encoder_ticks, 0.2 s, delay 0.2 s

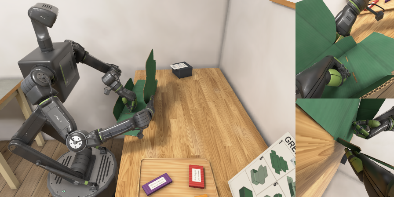R joints 37 27 -24 79 96 -61 -142, 612 -116 866, 83 46 -33, -51 86 -7, 27, tips 55 104 74, 27 143 97, 4 149 108, -18 143 100, -40 123 85. L joints 49 14 -70 115 17 -99 67, 423 -30 816, 4 -1 -100, -99 16 -4, 0, tips 15 -47 122, 25 -46 124, 5 -49 124, -12 -51 122, -27 -53 110. Torso joints 350. Base. Camera 582 -1027 1543, -5 84 -55, 100 3 -5
2472,2360,1775,2946,3142,1354,428,27,55,104,74,27,143,97,4,149,108,-18,143,100,-40,123,85,2611,2212,1254,3357,2242,923,2810,0,15,-47,122,25,-46,124,5,-49,124,-12,-51,122,-27,-53,110,350,0,0,2048

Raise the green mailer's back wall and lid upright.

2451,2374,1758,3034,3092,1384,445,28,55,104,74,27,145,96,4,151,104,-18,145,97,-40,123,85,2606,2213,1249,3354,2238,928,2811,0,19,-73,107,19,-33,117,5,-42,121,-12,-52,122,-27,-53,110,350,0,0,2048
